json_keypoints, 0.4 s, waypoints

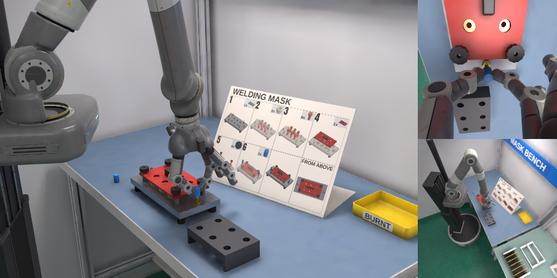R 404 86 91, 8 3 -100, 87 48 8, 9, tips 0 -16 175, 30 96 176, 0 16 177, -30 97 176. Base. Camera 397 -1122 685, 4 93 -36, 100 -5 -3
{"arm": {"points": [394.9, 82.2, 210.4, 391.3, 79.1, 89.6, 417.0, 93.3, 92.0], "thumb": [0.0, -16.4, 174.6], "index": [30.3, 96.0, 176.1], "middle": [0.0, 16.3, 177.0], "ring": [-30.3, 97.2, 175.7]}, "base": [0.0, 0.0, 0.000]}

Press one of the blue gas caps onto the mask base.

{"arm": {"points": [394.1, 83.6, 198.1, 395.4, 82.0, 77.7, 412.8, 91.7, 79.5], "thumb": [0.0, 9.3, 161.5], "index": [30.3, 96.3, 176.0], "middle": [0.0, -23.2, 154.3], "ring": [-30.3, 97.6, 175.6]}}
